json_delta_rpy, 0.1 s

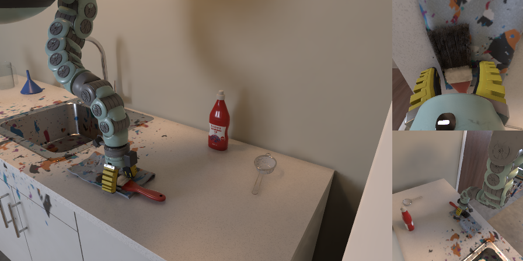R 155 -202 23, 0 -1 -100, 99 14 0, 65. Camera -323 -785 520, 76 51 -41, 57 -82 2

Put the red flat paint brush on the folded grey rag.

{"arm": {"position": {"x": -0.3, "y": -0.7, "z": 0.1}, "rotation": {"roll": 0.0, "pitch": -0.1, "yaw": 0.4}, "grip": 0.73}}
